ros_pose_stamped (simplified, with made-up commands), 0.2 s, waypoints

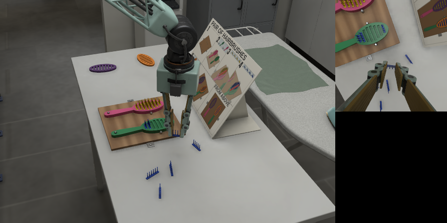R 928 -122 971, 0 -1 -100, 88 -48 0, 25. Base. Camera 577 -1039 1779, 26 76 -60, 95 -32 1
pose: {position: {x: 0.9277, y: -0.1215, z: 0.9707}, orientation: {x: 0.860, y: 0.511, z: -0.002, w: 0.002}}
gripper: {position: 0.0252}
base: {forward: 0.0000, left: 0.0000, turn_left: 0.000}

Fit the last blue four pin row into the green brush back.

pose: {position: {x: 0.9283, y: -0.1040, z: 0.9717}, orientation: {x: 0.897, y: 0.442, z: 0.000, w: -0.004}}
gripper: {position: 0.0000}
base: {forward: 0.0000, left: -0.0001, turn_left: 0.000}
